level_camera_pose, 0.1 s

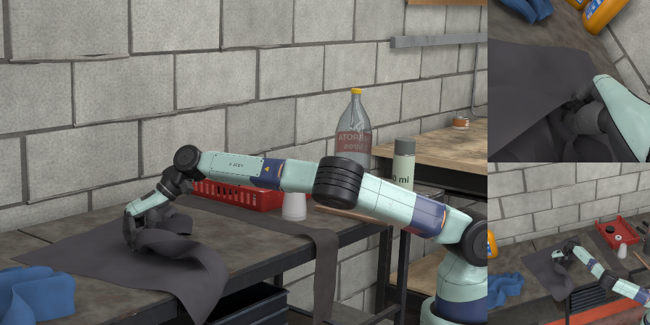R -241 597 1729, -10 99 -4, -96 -11 -25, 0, tips 19 43 125, 26 55 127, 6 56 131, -10 43 56, -22 41 51. Camera 1524, 1 22 98, 100 -2 0
R440649682490599496404489475000t500500500i500500500m500500500r500500500l500500500

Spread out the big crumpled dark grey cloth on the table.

R432652688486599497404486478000t501541476i491474488m497471480l501499500
